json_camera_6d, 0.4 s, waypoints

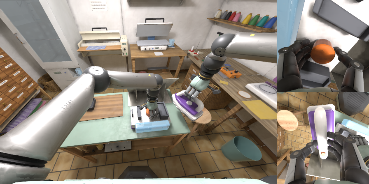R 333 27 572, 0 70 71, -86 37 -36, 22, tips 0 -21 145, 23 18 146, 0 18 146, -23 18 146. L 86 154 710, 0 70 71, -46 -63 62, 71, tips 0 45 145, 23 -43 146, 0 -43 147, -23 -43 147. Base. Camera 706, 0 -70 -71
{"right": {"position": [0.333, 0.027, 0.572], "rotation": [0.518, 0.610, -0.600, -0.856, 0.369, -0.363], "gripper": 0.022, "thumb": [0.000, -0.021, 0.145], "index": [0.023, 0.018, 0.146], "middle": [0.000, 0.018, 0.146], "ring": [-0.023, 0.018, 0.146]}, "left": {"position": [0.086, 0.154, 0.710], "rotation": [-0.885, 0.328, -0.329, -0.465, -0.632, 0.620], "gripper": 0.071, "thumb": [0.000, 0.045, 0.145], "index": [0.023, -0.043, 0.146], "middle": [0.000, -0.043, 0.147], "ring": [-0.023, -0.043, 0.147]}, "base": [0.000, 0.000, 0.000]}

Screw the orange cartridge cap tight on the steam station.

{"right": {"position": [0.333, 0.025, 0.569], "rotation": [0.518, 0.610, -0.600, -0.856, 0.369, -0.362], "gripper": 0.007, "thumb": [0.000, 0.009, 0.130], "index": [0.023, 0.000, 0.139], "middle": [0.000, 0.002, 0.140], "ring": [-0.023, 0.002, 0.140]}, "left": {"position": [0.086, 0.154, 0.710], "rotation": [-0.886, 0.327, -0.328, -0.463, -0.633, 0.621], "gripper": 0.060, "thumb": [0.000, 0.040, 0.145], "index": [0.023, -0.038, 0.146], "middle": [0.000, -0.038, 0.147], "ring": [-0.023, -0.038, 0.147]}, "base": [0.000, 0.000, 0.000]}
